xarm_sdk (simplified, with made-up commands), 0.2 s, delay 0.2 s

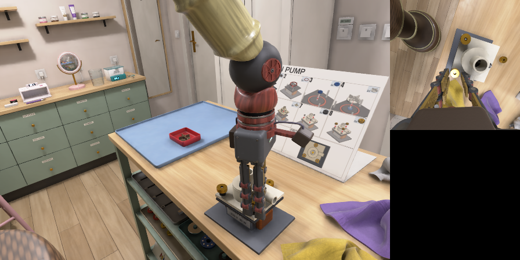R 537 -125 102, 1 0 -100, 94 35 1, 31. Camera 209 -385 466, 54 73 -42, 77 -63 -11
arm.set_servo_cartesian([537.3, -124.9, 101.8, 179.4, 0.5, 110.4])
arm.set_gripper_position(203)

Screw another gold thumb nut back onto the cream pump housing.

arm.set_servo_cartesian([534.4, -125.9, 101.6, 179.6, 0.0, 92.5])
arm.set_gripper_position(107)
